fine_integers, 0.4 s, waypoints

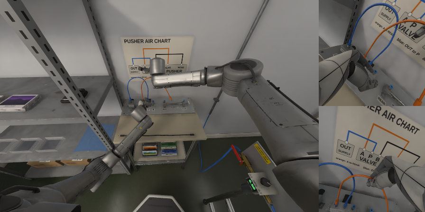R 807 88 278, 26 20 -94, 96 -11 24, 0, tips 18 45 135, 19 56 136, 7 48 68, -11 47 60. L 746 98 110, 62 -63 -46, -64 -75 17, 13, tips 15 -30 134, 16 -72 136, 7 -47 80, -11 -43 72. Base. Head 3 44. Camera 139 5 669, 71 4 -70, 5 -100 0
80743,8779,27796,22585,20796,5235,0,1756,4533,13542,1933,5603,13595,689,4839,6763,-1082,4703,5998,74585,9805,10993,22254,-6908,12500,1324,1515,-2974,13398,1634,-7166,13554,691,-4671,7966,-1071,-4304,7152,0,0,0,536,7686

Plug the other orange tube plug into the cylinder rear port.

81309,10255,27447,22191,21937,6100,0,1937,6004,13017,2079,4056,12980,690,4821,6739,-1081,4711,6001,75977,6474,10891,22057,-6860,12472,1323,1533,-2899,13396,1589,-7174,13504,678,-4694,7922,-1072,-4297,7151,6,4,-1,530,7679
